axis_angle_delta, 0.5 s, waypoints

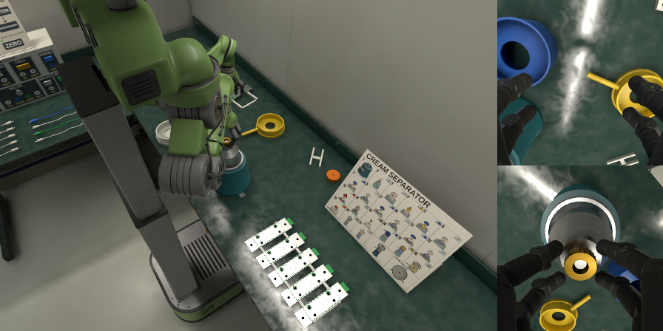R 254 2 1038, 0 0 -100, -65 76 0, 31, tips 18 -23 147, 18 24 147, -18 24 146, -18 -24 147. L 415 245 1003, 0 1 -100, 98 18 0, 94, tips 18 55 147, 18 -55 147, -18 -55 146, -18 55 146. Base. Camera -136 -773 1919, 34 54 -77, 83 -55 -2

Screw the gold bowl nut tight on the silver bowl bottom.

right rotation: 0.00 0.00 1.00 65.4; gripper: 3.1; thumb: 0.0 -0.1 0.0; index: 0.0 -0.1 0.0; middle: 0.0 0.0 0.0; ring: 0.0 -0.1 -0.1
left position: 0.0 0.0 0.0; gripper: 9.5; thumb: 0.0 0.0 0.0; middle: 0.0 0.0 0.0; ring: 0.0 0.1 0.0
base: 0.0 0.0 0.0
